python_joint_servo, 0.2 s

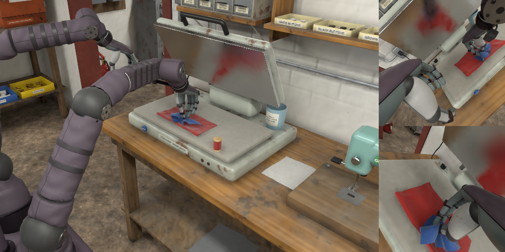R joints -33 34 -13 72 -12 45 1, 707 -47 876, 0 0 -100, 92 39 0, 0, tips 6 34 139, 20 36 138, 3 47 143, -11 39 134, -28 45 121. L joints -35 7 -9 85 -26 60 16, 584 155 1017, 1 -1 -100, -98 20 -1, 56, tips 15 -6 139, 21 -77 140, 4 -77 140, -13 -78 136, -27 -81 121. Torso joints 244. Camera -120 -931 1498, 61 62 -49, 71 -70 0
right.servo_j([-0.569, 0.593, -0.226, 1.262, -0.215, 0.786, 0.017])
right.gripper.move(0.000)
right.move_thumb(0.006, 0.034, 0.139)
right.move_index(0.020, 0.036, 0.138)
right.move_middle(0.003, 0.047, 0.143)
right.move_ring(-0.011, 0.039, 0.134)
right.move_little(-0.028, 0.045, 0.121)
left.servo_j([-0.614, 0.130, -0.163, 1.489, -0.463, 1.041, 0.283])
left.gripper.move(0.056)
left.move_thumb(0.015, -0.006, 0.139)
left.move_index(0.021, -0.077, 0.140)
left.move_middle(0.004, -0.077, 0.140)
left.move_ring(-0.013, -0.078, 0.136)
left.move_little(-0.027, -0.081, 0.121)
torso.move(0.244)

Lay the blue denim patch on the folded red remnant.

right.servo_j([-0.575, 0.600, -0.235, 1.288, -0.213, 0.755, 0.024])
right.move_thumb(0.018, 0.064, 0.126)
right.move_index(0.018, 0.025, 0.131)
right.move_middle(0.005, 0.032, 0.135)
left.move_ring(-0.012, -0.077, 0.136)
